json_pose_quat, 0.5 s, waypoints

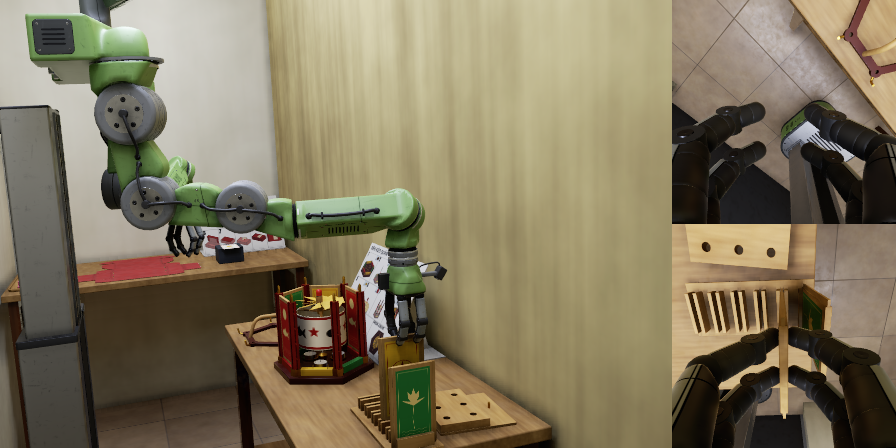R 564 -329 222, 0 0 -100, -1 -100 0, 1, tips 18 -9 146, 18 9 146, -18 8 147, -18 -9 146. L 222 591 287, -1 0 -100, 71 -71 0, 30, tips 18 23 147, 18 -23 147, -18 -23 147, -18 23 147. Base. Camera 54 -1531 642, 30 94 -14, 95 -31 -6
{"right": {"position": [0.564, -0.329, 0.222], "rotation": [0.000, 1.000, -0.004, 0.000], "gripper": 0.001, "thumb": [0.018, -0.009, 0.146], "index": [0.018, 0.009, 0.146], "middle": [-0.018, 0.008, 0.147], "ring": [-0.018, -0.009, 0.146]}, "left": {"position": [0.222, 0.591, 0.287], "rotation": [0.001, 0.924, 0.382, -0.003], "gripper": 0.030, "thumb": [0.018, 0.023, 0.147], "index": [0.018, -0.023, 0.147], "middle": [-0.018, -0.023, 0.147], "ring": [-0.018, 0.023, 0.147]}, "base": [0.000, 0.000, 0.000]}

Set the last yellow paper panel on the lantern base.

{"right": {"position": [0.532, -0.178, 0.312], "rotation": [-0.001, 0.995, -0.097, 0.002], "gripper": 0.000, "thumb": [0.018, 0.005, 0.140], "index": [0.018, -0.010, 0.137], "middle": [-0.018, -0.013, 0.136], "ring": [-0.018, 0.009, 0.137]}, "left": {"position": [0.223, 0.592, 0.287], "index": [0.018, -0.023, 0.146], "middle": [-0.018, -0.023, 0.146], "ring": [-0.018, 0.023, 0.146]}}
